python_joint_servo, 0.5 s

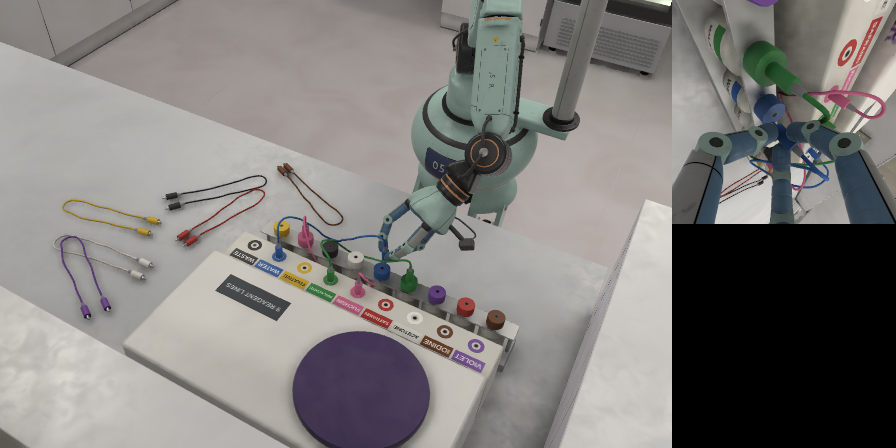R joints -21 26 105 -74 42 117, 586 67 139, 57 -44 -70, 55 -43 72, 11, tips 0 -15 146, 12 4 147, -12 4 146. Torso joints 298. Base. Camera 1360 392 1027, -62 -35 -70, -50 86 1
arm.servo_j([-0.373, 0.460, 1.835, -1.289, 0.729, 2.037])
arm.gripper.move(0.011)
arm.move_thumb(0.000, -0.015, 0.146)
arm.move_index(0.012, 0.004, 0.147)
arm.move_middle(-0.012, 0.004, 0.146)
torso.move(0.298)
base.move(0.000, 0.000, 0.000)

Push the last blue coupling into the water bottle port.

arm.servo_j([-0.366, 0.474, 1.815, -1.293, 0.724, 2.032])
arm.gripper.move(0.000)
arm.move_index(0.002, 0.003, 0.142)
arm.move_middle(-0.002, 0.003, 0.142)
